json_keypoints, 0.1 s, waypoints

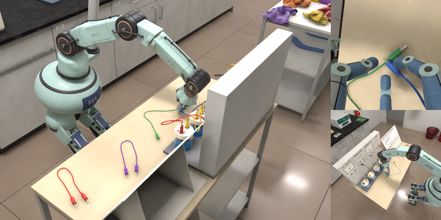R 507 60 46, -43 35 -83, 74 -40 -54, 28, tips 0 -22 147, 19 11 147, -19 11 147. Base. Camera 1028 -1092 984, -37 70 -61, 88 48 2
{"arm": {"points": [557.7, 18.3, 146.6, 488.9, 69.9, 59.5, 524.4, 50.8, 33.4], "thumb": [0.0, -22.4, 146.7], "index": [19.1, 10.7, 146.7], "middle": [-18.9, 10.6, 146.8]}, "base": [0.0, 0.0, 0.000]}

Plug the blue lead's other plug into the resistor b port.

{"arm": {"points": [561.2, 20.2, 139.9, 490.8, 69.1, 52.5, 526.4, 49.5, 26.3], "thumb": [0.0, -22.3, 146.7], "index": [19.2, 10.9, 146.6], "middle": [-19.0, 10.5, 146.7]}, "base": [-0.2, -0.1, 0.000]}
